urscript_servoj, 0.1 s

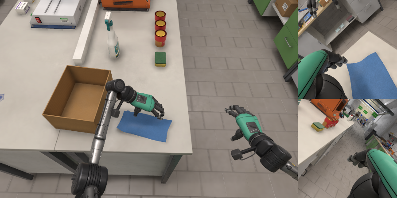R joints 19 68 -30 137 18 -57 59, 467 -197 152, 41 6 -91, 90 13 41, 96, tips 15 -12 123, 21 106 124, 4 106 125, -12 107 122, -28 104 102. L joints 48 21 -22 69 77 -98 -75, 529 134 85, -1 -14 -99, 13 98 -14, 96, tips 15 12 123, 21 -104 125, 4 -106 126, -13 -107 122, -27 -101 104. Torso joints 324. Camera 142 138 832, 54 -1 -84, 2 -100 2
servoj([0.3356, 1.1945, -0.5187, 2.3939, 0.3201, -0.9934, 1.0250]) # right
rq_move(0) # right
set_thumb([0.015, -0.012, 0.123]) # right
set_index([0.021, 0.106, 0.124]) # right
set_middle([0.004, 0.106, 0.125]) # right
set_ring([-0.012, 0.107, 0.122]) # right
set_little([-0.028, 0.104, 0.102]) # right
servoj([0.8431, 0.3633, -0.3852, 1.2050, 1.3411, -1.7134, -1.3096]) # left
rq_move(0) # left
set_thumb([0.015, 0.012, 0.123]) # left
set_index([0.021, -0.104, 0.125]) # left
set_middle([0.004, -0.106, 0.126]) # left
set_ring([-0.013, -0.107, 0.122]) # left
set_little([-0.027, -0.101, 0.104]) # left
set_torso([0.324])

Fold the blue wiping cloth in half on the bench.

set_index([0.021, 0.105, 0.125]) # right
set_ring([-0.012, 0.106, 0.122]) # right
set_little([-0.029, 0.105, 0.102]) # right
servoj([0.8804, 0.3031, -0.4649, 1.1260, 1.2741, -1.6822, -1.3596]) # left
set_index([0.021, -0.105, 0.125]) # left
set_middle([0.004, -0.106, 0.125]) # left
set_ring([-0.013, -0.106, 0.122]) # left
set_little([-0.028, -0.104, 0.102]) # left
